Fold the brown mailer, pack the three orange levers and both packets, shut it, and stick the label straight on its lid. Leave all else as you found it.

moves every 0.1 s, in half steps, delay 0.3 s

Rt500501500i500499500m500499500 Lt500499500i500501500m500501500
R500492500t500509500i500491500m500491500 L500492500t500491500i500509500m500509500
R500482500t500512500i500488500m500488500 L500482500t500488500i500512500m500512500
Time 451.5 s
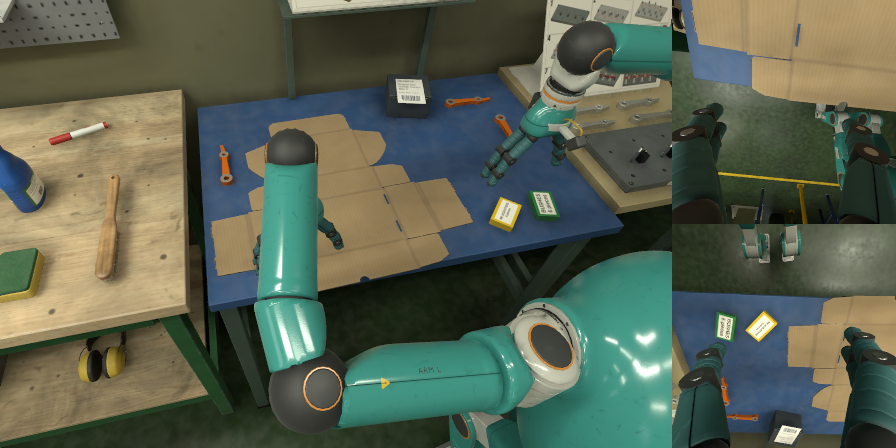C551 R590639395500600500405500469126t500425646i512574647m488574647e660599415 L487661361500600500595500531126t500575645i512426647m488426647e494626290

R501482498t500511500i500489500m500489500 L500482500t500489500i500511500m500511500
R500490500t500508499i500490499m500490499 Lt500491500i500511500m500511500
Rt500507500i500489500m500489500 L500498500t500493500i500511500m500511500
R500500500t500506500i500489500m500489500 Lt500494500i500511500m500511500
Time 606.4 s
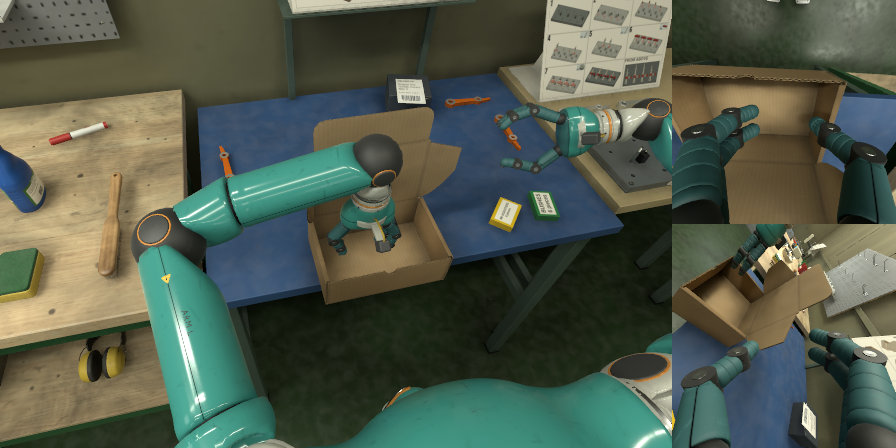C551 R583632404404528505478415549055t500463646i512535647m488535646e665628332 L514661365500599510403502476055t500537646i512465647m488465646e446618334

L500498497
hold
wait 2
R482496517492510517500t500503499i500498499m500498500e497532508 L499526524503500500500
R467490533484518533500t500510498i500493499m500493499e491570515 L496554548504500501500
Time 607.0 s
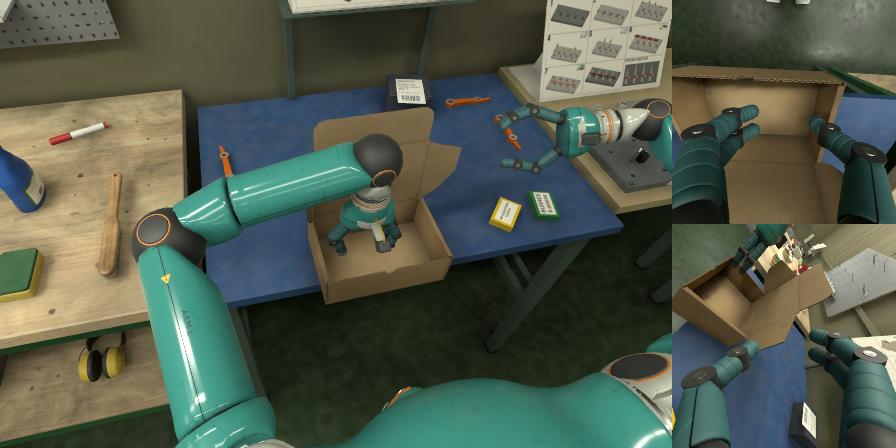C551 R583632403404528505478415548055t500463646i512535647m488535646e665628332 L514661365500600510403502476055t500537646i512465647m488465646e446618334

R461490541481520541500t500504499i500497500m500497500e485590516 L495568556504500501500
R458486536484518541500t500511498i500491499m500492499e479586517 L494566554507500500500
R443490515491512525500t500496501i500502501m500502501e477566517 L494570544510500500500
R429496491495506509500t500496501e475552516 L496574532510502500500
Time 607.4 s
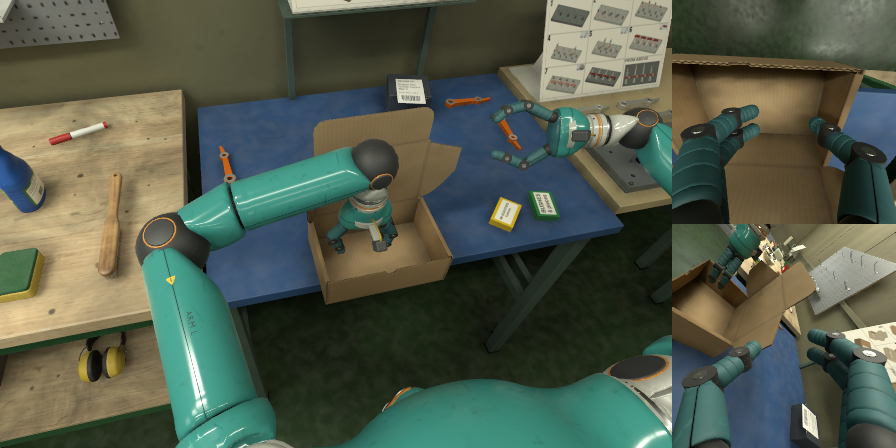C551 R577630409401511513499418557045t500469644i512531646m488531646e663640334 L513670373499599512403502476055t500537646i512465647m488465646e447623335

R420498479e474540518 L497562518508502499500
R420502479i500502500e471534521 L498550509506500499500
R420500479e475516523 L499540504506500499500
R425500480504500501500e477502523 L500534500
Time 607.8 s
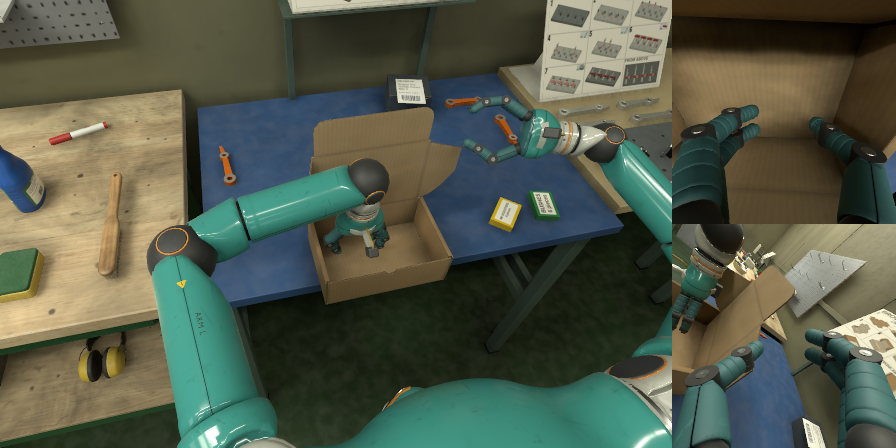C551 R565628410402500518511422561047t500467645i512532647m488532647e659650337 L512683380499598517403503476055t500537646i512465647m488465646e447629336

R454500487522500497500 L498526499
R485504496539500492500
R496504495549500489500
R497500490553500487500 L498526499t500498500
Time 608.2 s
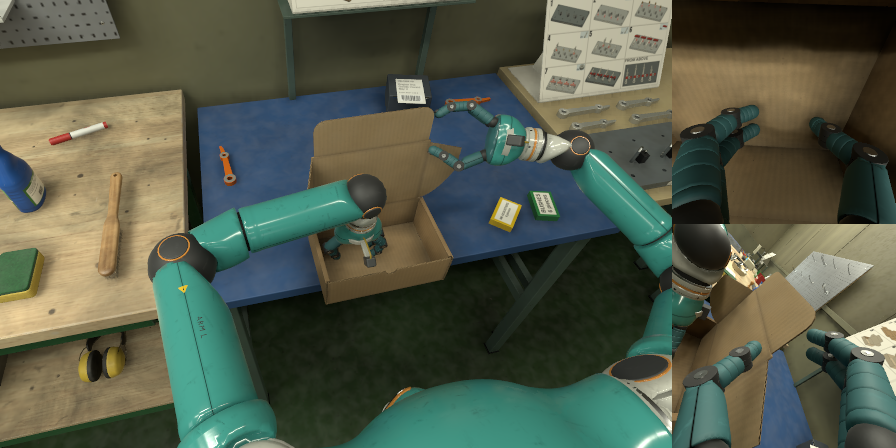C551 R549627405402499519512417555050t500466645i512533646m488533647e653654342 L512688381499598521403504476056t500538645i512465646m488465646e447633335

R497502488553498487500 Li500498501
R497504485553498487500i500497501 Lt500497501i500497502
R495508484553498487500i500496501e502514494
R495510486554500486500i500494501 Lt500496501
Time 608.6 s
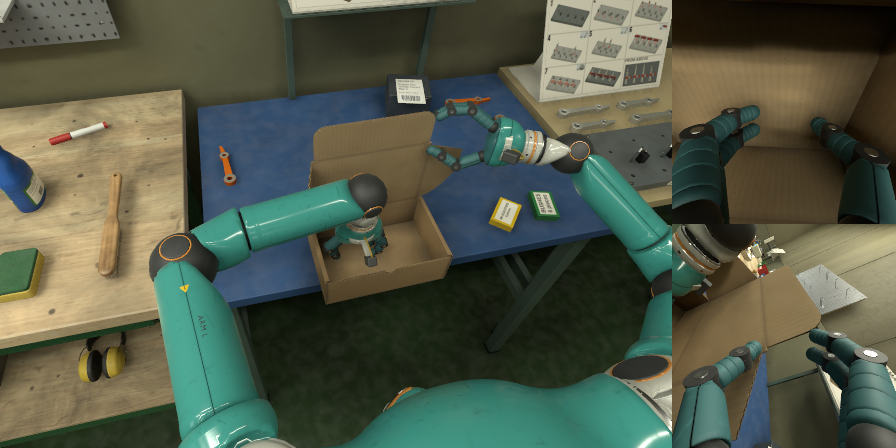C551 R550628404402499519506403522051t500466645i512536646m488533647e652659341 L512688381499598521403504476056t500539645i512466645m488465646e447633335

R494514495549500482500 Li500496503
R490518507544498479500t500503500i500496500m500498500 Lt500495500i500495503
R485524519535496477500t500506499i500493499m500495499
R481530525527496475500t500509498i500488498m500492498 Lt500494500i500493503
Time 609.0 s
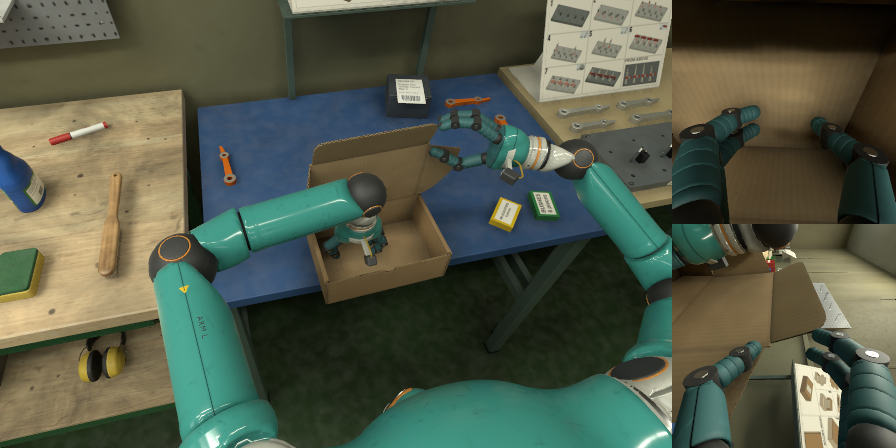C551 R551628401402499519499401487053t500466645i512539647m488533647e651663340 L512688381499598522403505475056t500539646i512467645m488465646e446633335

R481538518523498480500t500507498
R482548504522498481500t500503500i500485500m500497500 Lt500494500i500492504
R496538499516500489500t500491502i500498501m500507501 Lt500495500i500497501
R505536496t500488502
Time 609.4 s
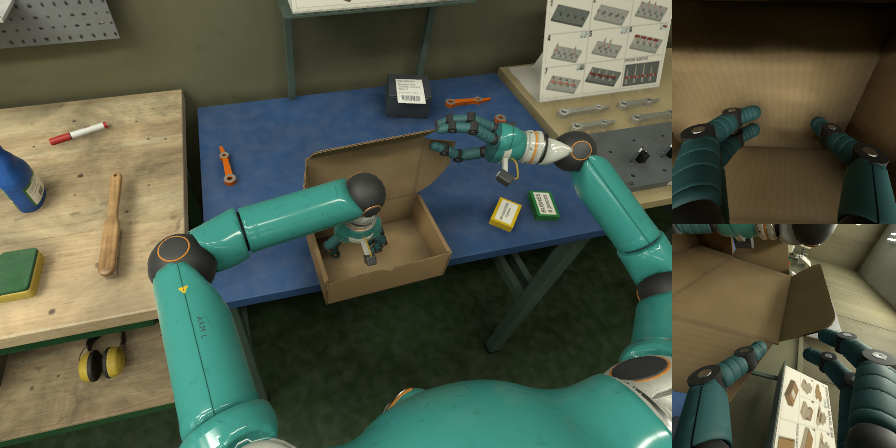C551 R550632404402506517489406469043t500473644i512540646m488528646e649663342 L512688381500598521403505476056t500538645i512465647m488465646e446633335

R506524499 Lt500497500i500499501
Rt500493501
R500502503 Li500499501
L500502503500500500500
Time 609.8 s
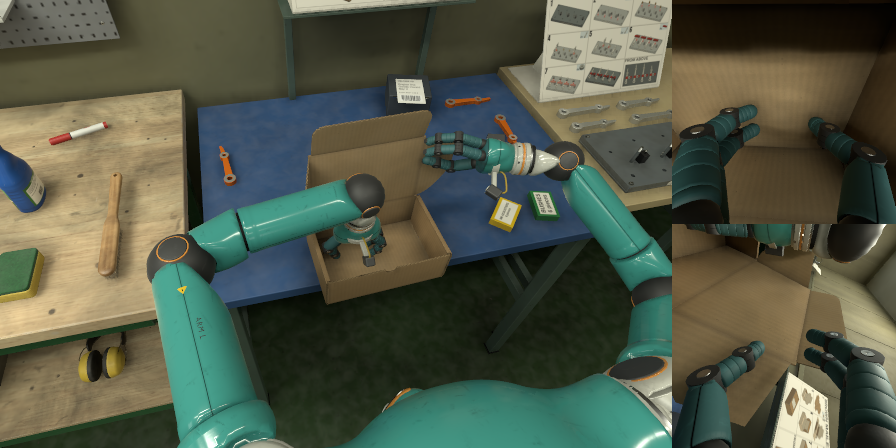C551 R548640403402510517484410460048t500467645i512533646m488532646e648666341 L512688381499598521403505476055t500536645i512463647m488465646e446633335

Li500500501
Lt500499500
Rt500501500 Lt500502500
Lt500503500
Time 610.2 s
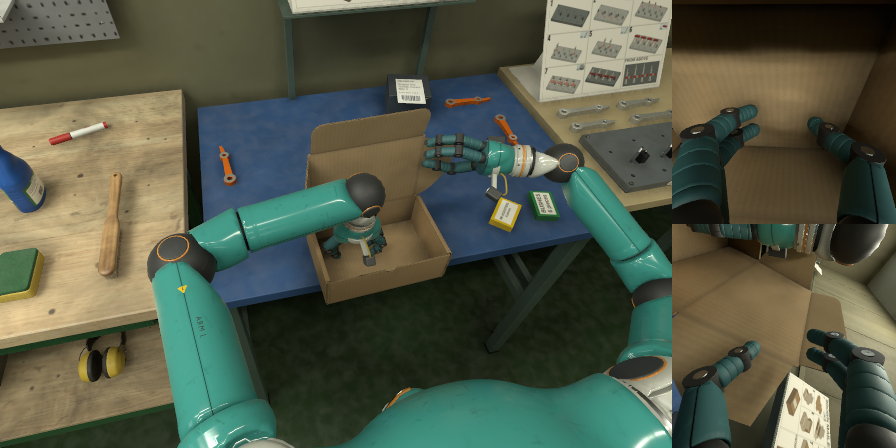C551 R549641404402510517484410461052t500464646i512533646m488533646e648666341 L512688381499598521403505476053t500534645i512462647m488465646e446633335

Rt500502499 Lt500503500i500501500
R498512499494500501500 L498512496499500502500
R497528498486502502500 L496524495498500503500i500501499
R496528499488502503500t500501500 L495528494496500505500
R497514500493500502500 Li500502500
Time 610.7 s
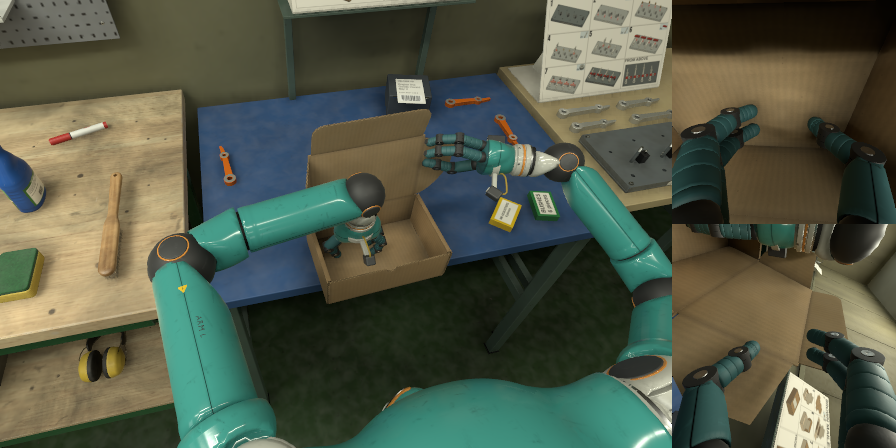C551 R549640404402510517484410461051t500464646i512533646m488533646e648666341 L512688382500598522403505476055t500536645i512463647m488465646e446633335

R499504502 Lt500502501
Li500504501
Lt500503501
Li500505501
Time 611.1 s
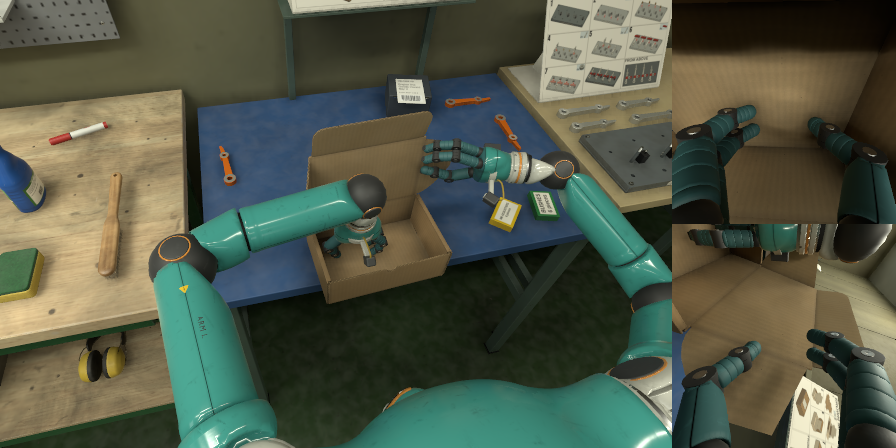C551 R548645403402510517485407468050t500466645i512533646m488533646e648668340 L512689382499598522403504476055t500535645i512462646m488465646e447633335

R499500504
Lt500504501i500506501
hold
Lt500504502i500506502
Li500506502
Li500506502
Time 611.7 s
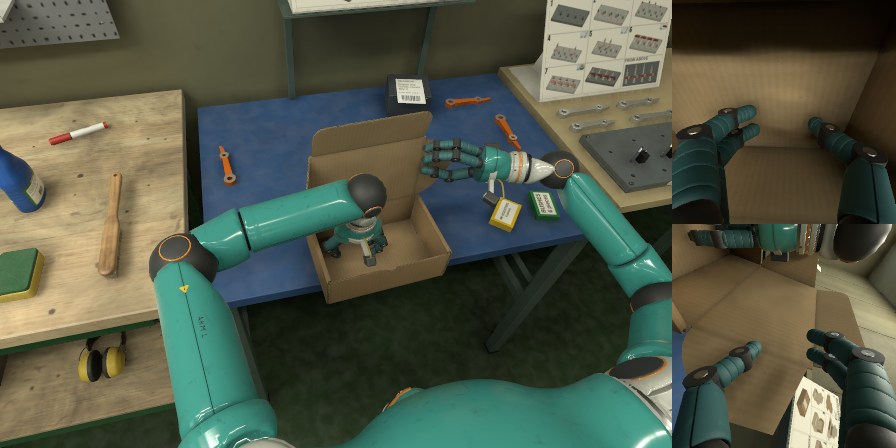C551 R548645403402510517485407467050t500466645i512533646m488533646e648668340 L512688382499598522403504476055t500536645i512463646m488465646e447633335

R506496502 Li500506501
R526482500497500500500 Lt500504501i500506501
R542466497491500505500
R536450502477498513500
R520446510465498519500 Li500506500
R508454516455498519500e499478514 Li500506500
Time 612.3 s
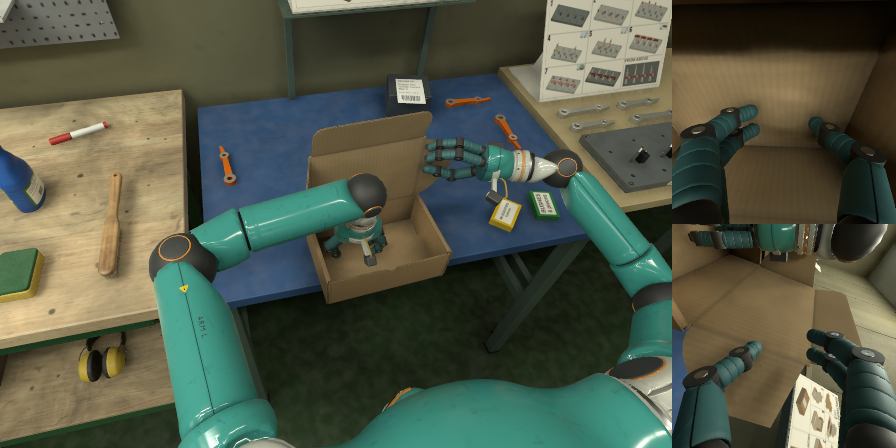C551 R552642403402509517486406469050t500466645i512533646m488533646e651667338 L512688382499598522403504476055t500536646i512463647m488465646e447633335

R503470520447498517500e500476513
R497482520443500515500 Lt500504500
R491492521444500510500 Li500507500
R487498520443500509500
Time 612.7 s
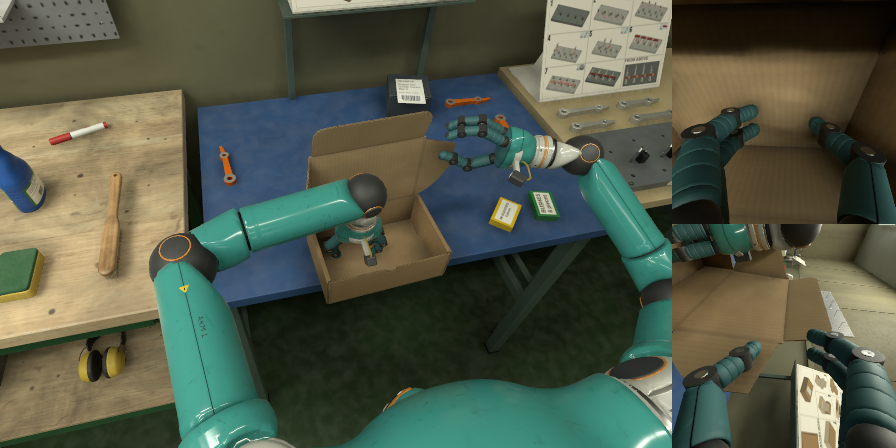C551 R556632404401502515497400491050t500466645i512533646m488533646e651664340 L512688382499598522403504476055t500537646i512464647m488465646e447633335

R478500516448500508500
R466502504466500504500
R458500496483500502500
R455500490e494490511 Lt500503501
